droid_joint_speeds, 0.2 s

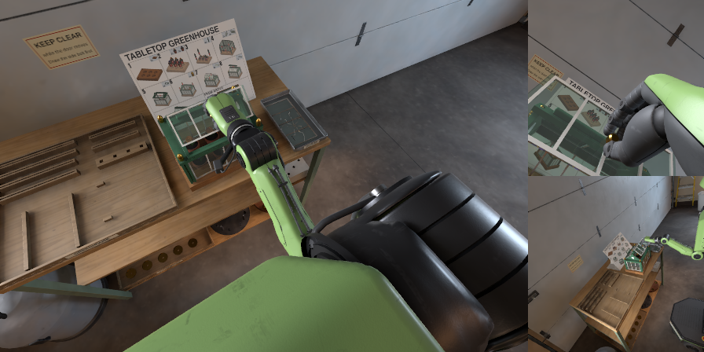R joints 0 0 121 -42 0, 567 -156 272, 68 0 -74, 74 1 68, 6, tips 15 35 124, 24 57 126, 6 57 125, -10 39 62. Torso joints 779. Base. Camera 106 -34 756, 42 -25 -87, -52 -85 0

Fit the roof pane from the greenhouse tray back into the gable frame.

[-0.22, 0.02, -0.32, 0.87, 0.03, 1.00, 0.000, 0.000, 0.000, 0.000, 0.000, 0.000, 0.000, 0.000, 0.000, 0.000, 0.000, 0.000, 0.000, 0.000, 0.000, 0.00]
